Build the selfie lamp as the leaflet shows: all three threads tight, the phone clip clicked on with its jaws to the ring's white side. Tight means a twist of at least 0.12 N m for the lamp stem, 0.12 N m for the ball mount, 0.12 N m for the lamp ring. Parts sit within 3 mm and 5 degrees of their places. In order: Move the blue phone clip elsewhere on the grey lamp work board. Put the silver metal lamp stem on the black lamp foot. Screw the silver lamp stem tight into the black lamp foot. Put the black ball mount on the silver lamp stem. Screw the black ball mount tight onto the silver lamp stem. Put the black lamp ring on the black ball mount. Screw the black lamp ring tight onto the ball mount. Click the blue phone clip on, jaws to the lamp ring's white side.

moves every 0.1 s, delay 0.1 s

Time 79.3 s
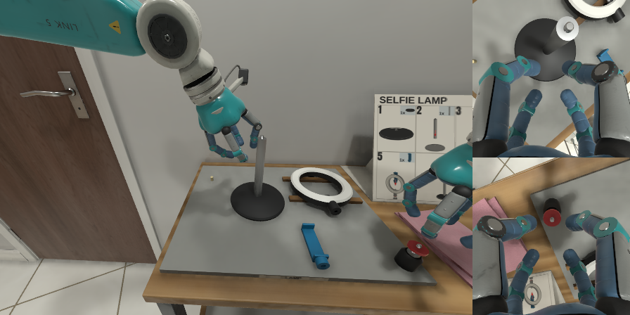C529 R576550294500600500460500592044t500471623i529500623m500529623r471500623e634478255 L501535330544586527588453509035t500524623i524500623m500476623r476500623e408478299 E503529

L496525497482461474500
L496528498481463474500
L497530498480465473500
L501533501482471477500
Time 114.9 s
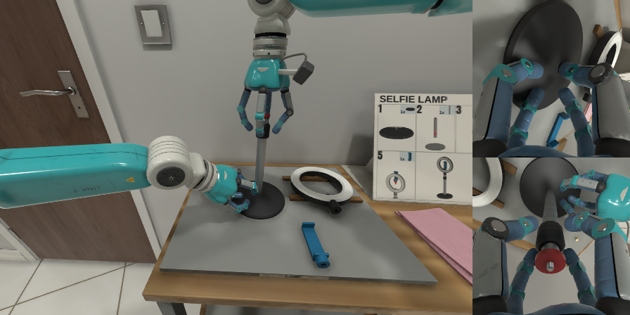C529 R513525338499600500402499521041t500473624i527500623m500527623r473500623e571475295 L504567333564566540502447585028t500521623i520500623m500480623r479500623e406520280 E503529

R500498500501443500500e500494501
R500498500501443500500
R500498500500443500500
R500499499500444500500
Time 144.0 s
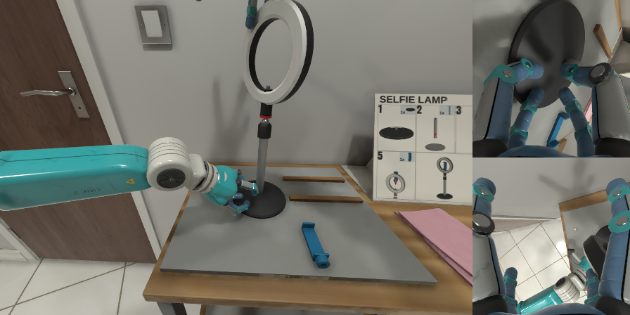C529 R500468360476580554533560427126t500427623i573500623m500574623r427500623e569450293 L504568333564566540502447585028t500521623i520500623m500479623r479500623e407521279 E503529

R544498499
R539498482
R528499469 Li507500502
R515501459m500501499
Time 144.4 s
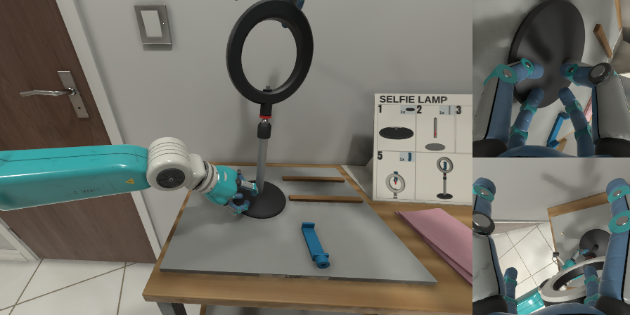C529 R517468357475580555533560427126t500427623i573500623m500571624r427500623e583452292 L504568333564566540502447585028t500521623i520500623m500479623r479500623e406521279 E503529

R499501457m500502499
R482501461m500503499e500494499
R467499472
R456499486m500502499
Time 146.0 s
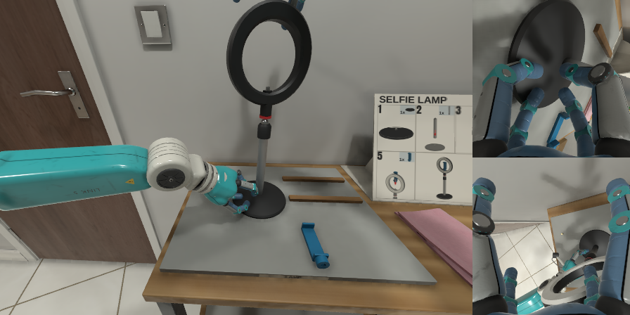C529 R517468358475580555533560427126t500427623i573500623m500570624r427500623e584453292 L504568333564566540502447585028t500521623i520500623m500479623r479500623e406521279 E503529

R500497460
R488498466m500503499
R482499476
R482499486e490493502
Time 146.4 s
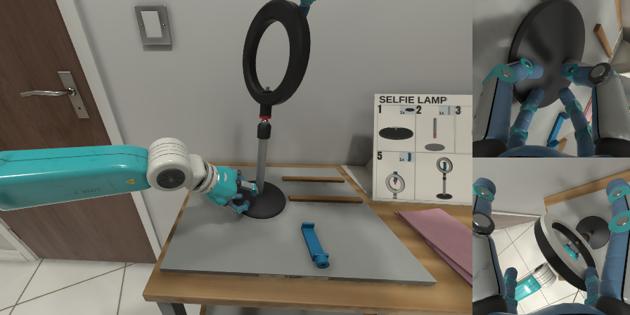C529 R516468343476580555533560427126t500427623i573500623m500572623r427500623e592453289 L504568333564566540502447585028t500521623i520500623m500479623r479500623e406521280 E503529

R487497493
R497492498 Lm500485504
R503485501
R503475502
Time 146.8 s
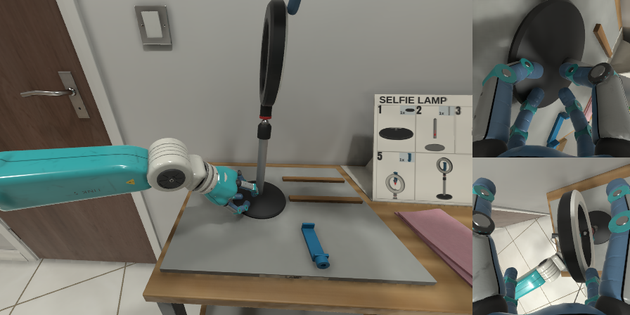C529 R512466340476580555533560427126t500427623i573500623m500573623r427500623e589451290 L504568333564566540502447585028t500521623i520500623m500479623r479500623e407521279 E503529

R501474501m500499500 Li508500503
R500485499
hold
hold
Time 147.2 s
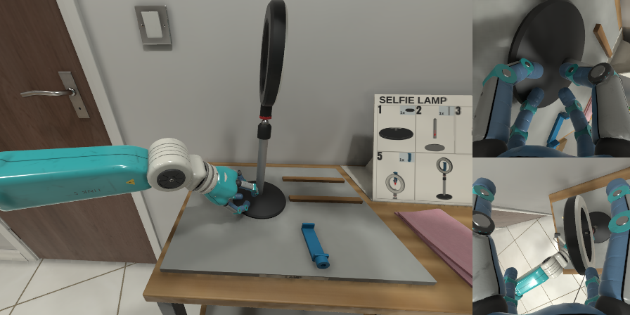C529 R513459340476580555533560427126t500427623i573500623m500572623r427500623e588446289 L504568333564566540502447585028t500521623i520500623m500479623r479500623e407521280 E503529

hold
R500504500494497495500t500508500i493500500m500492500r508500500 Li509500503
R501509499488494490500t500512500i488500500m500487500r513500500
R500512499482491487500t500511500i489500500m500488500r512500500
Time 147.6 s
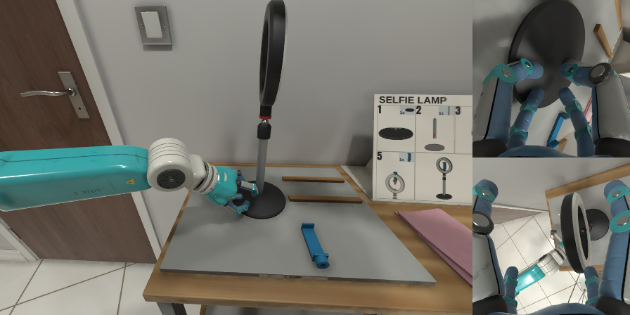C529 R513460340478584549538554425122t500432624i568500624m500567623r432500623e587446289 L504568333564566540502447585028t500521623i520500623m500479623r479500623e406521280 E503529

R500513499478488485500t500509500i490500500m500489500r511500500
R500513499477487485500t500506500i490500500m500488500r512500500
R500514500477488486500t500505500i490500500m500488500r512500500e460493501
R501516501481490489500t500505500i490500500m500488500r511500500e467495499
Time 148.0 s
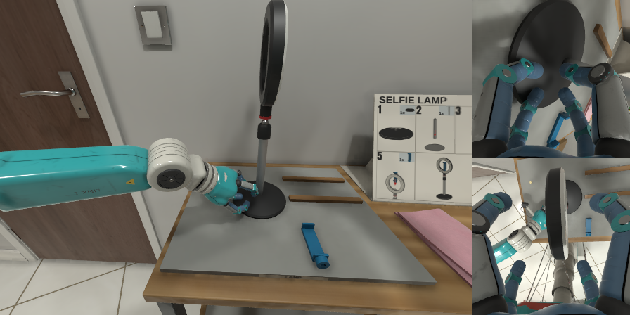C529 R514467339492598517559518422095t500443624i555500624m500552623r447500623e574444291 L504568333564566540502447585028t500521623i520500623m500479623r479500623e406521279 E503529

R502516502487493493500t500507500i489500500m500488500r512500500e477500500
R502517502494496496500t500508500i489500500m500489500r511500500
R501517501t500509500i489500500m500495500r505500500
R500511501500500500500t500509500i495500500m500496500r504500500
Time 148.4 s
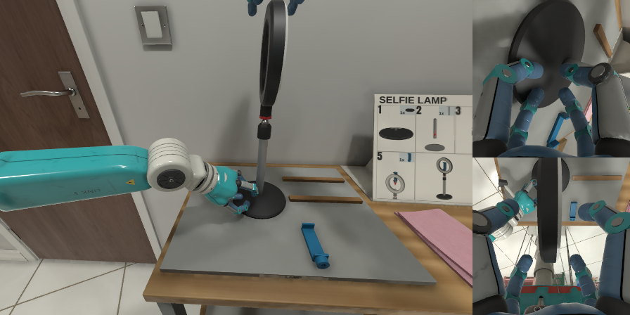C529 R514475339501600500567500426074t500452624i542500624m500539623r460500623e564443292 L504568333564566540502447585028t500521623i520500623m500479623r479500623e406521279 E503529

Rt500509500i496500500
R500499500t500502499i494500499m500494499r506500499
Rt500509498i483500496m500484496r516500496
Rt500505500i496500500m500496500r504500500
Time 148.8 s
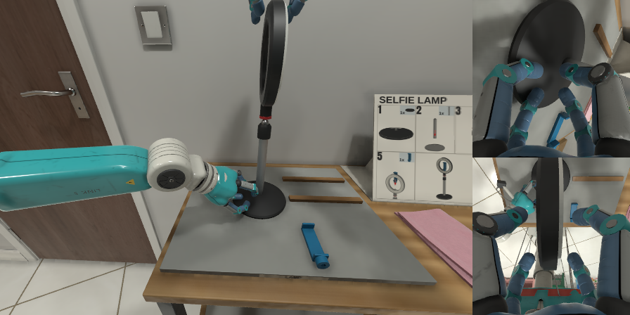C529 R514477339500600500567500426063t500460624i537500624m500536623r463500623e564445292 L504568333564566540502447585028t500521623i520500623m500479623r479500623e406521279 E503529

R500498500500501500500i496500500m500497501r503500501
R499498499500502500500t500504501i498500502m500498502r502500502
R499498499500503500500t500505500i496500501
R500498500500505500500t500506500i495500500m500495500r505500500 Li510500503
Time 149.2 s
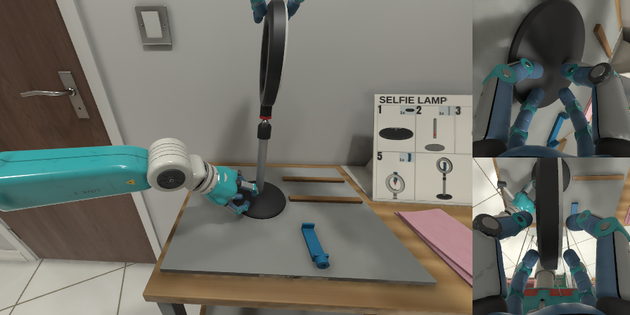C529 R514477339500600500566500424048t500467623i528500623m500528623r471500623e564445292 L504568333564566540502447585028t500521623i520500623m500479623r479500623e406521279 E503529

R500498500500508500500t500506500i494500500m500494500r506500500
R500499500500512500500t500505500i494500500m500494500r506500500
R500499500500514500500t500501500i494500500m500499500r506500500
R500499500500514500500i496500499m500500499r501500499
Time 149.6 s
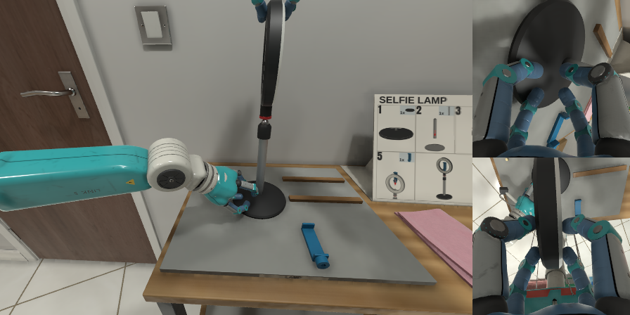C529 R514476339500600500557500418039t500472624i523500624m500525624r476500624e564445292 L504568333564566540502447585028t500521623i520500623m500479623r479500623e406521279 E503529

R499499500500514500500t500506498i494500497m500492497r507500497
R499499500500514500500t500510497i490500495m500486495r512500495
R500499500500514500500t500512496i487500494m500483494r515500494
R500499500500514500500t500510496i487500494
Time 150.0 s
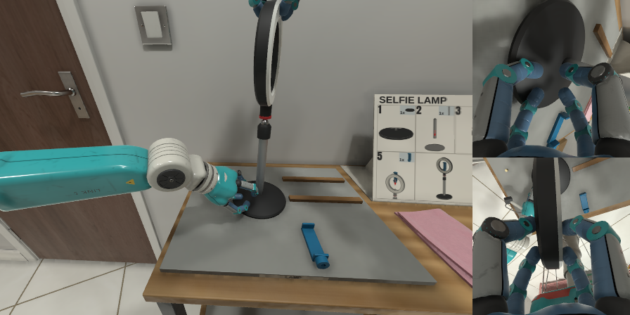C529 R514477339500600500536500407036t500474623i521500623m500524623r477500623e564445292 L504568333564566540502447585028t500521623i520500623m500479623r479500623e406521279 E503529

R500499501500515500500
R500499501500515500500m500485494
R500498500500514500500e500496499
R500498500500514500500
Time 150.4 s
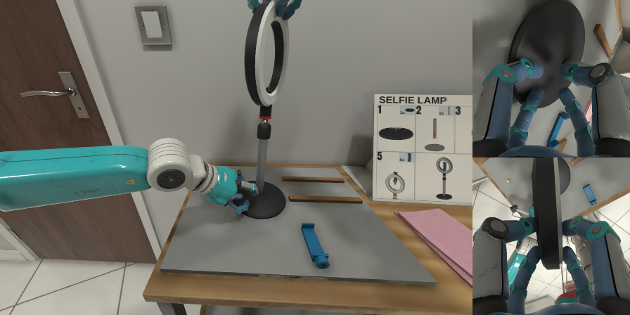C529 R514477339500600500515500401036t500474623i521500623m500523623r478500623e564446292 L504568333564566540502447585028t500521623i520500623m500479623r479500623e406521279 E503529

R501498500500514500500
R500498500500514500500
R500498500500509500500
R500498500500504500500
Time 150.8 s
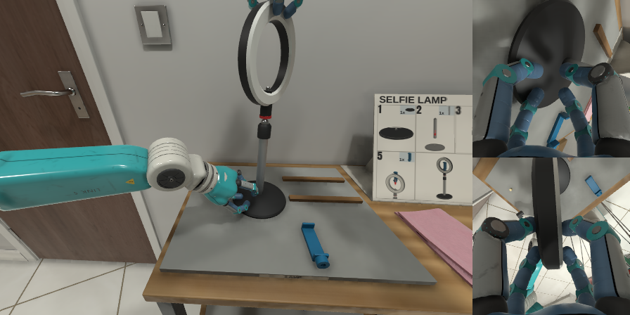C529 R514476339500600500496500400036t500474623i521500623m500523623r478500623e564444292 L504568333564566540502447585028t500521623i520500623m500479623r479500623e406521279 E503529

R500498500500502500500
Li511500502
hold
R500498500500501500500
Li510500503
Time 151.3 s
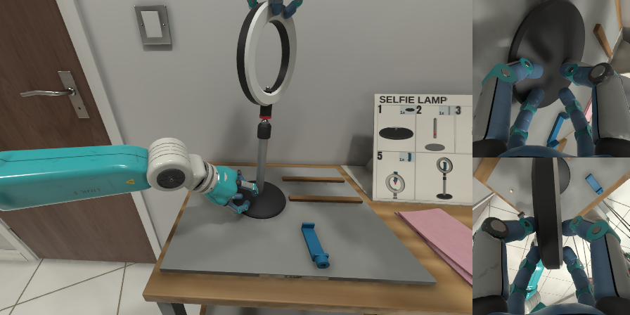C529 R514476339500600500494500400036t500474623i521500623m500523623r478500623e564445292 L504568333564566540502447585028t500521623i521500623m500479623r479500623e406521279 E503529

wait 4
R500497500
hold
Li509500504
hold
